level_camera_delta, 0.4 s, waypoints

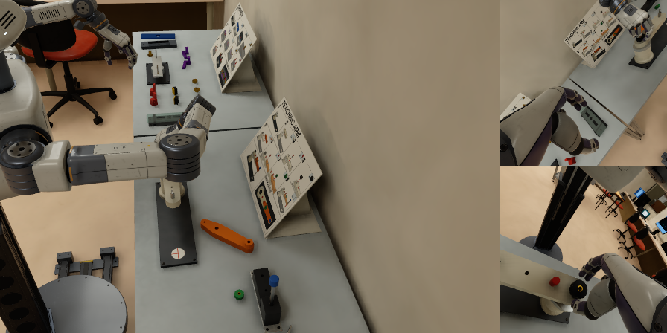R -212 962 1129, 0 100 0, -100 0 0, 43, tips 15 17 124, 24 76 125, 6 76 125, -10 40 66, -22 39 59. L -429 814 1490, 0 100 0, -99 0 15, 65, tips 15 -7 125, 24 -87 126, 7 -87 126, -10 -41 66, -22 -39 60. Base. Camera 1119, 4 65 76, 100 -6 0

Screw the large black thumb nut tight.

R501501499500402499501t500500500i500500500r500500500l501500499 L500500500500500500499t500500500i500500500m500499500r500500500l500500500
